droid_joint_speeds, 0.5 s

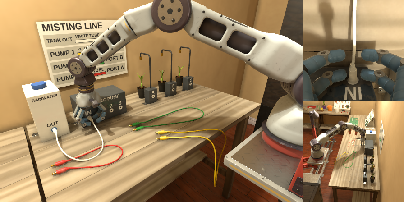R joints -35 60 63 -1 55 -54, 893 419 37, 4 0 -100, 0 100 0, 23, tips 18 -19 131, 18 19 131, -18 19 130, -18 -20 131. Torso joints 380. Base. Camera 205 621 443, 72 -56 -42, -62 -78 -2

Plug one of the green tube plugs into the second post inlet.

[0.00, -0.04, 0.03, 0.00, 0.01, 0.00, 0.83, 0.000, 0.000, 0.000, 0.000, -0.003, 0.001, 0.000, 0.000, 0.000, 0.000, 0.002, 0.000, 0.000, 0.000, 0.000, 0.000]
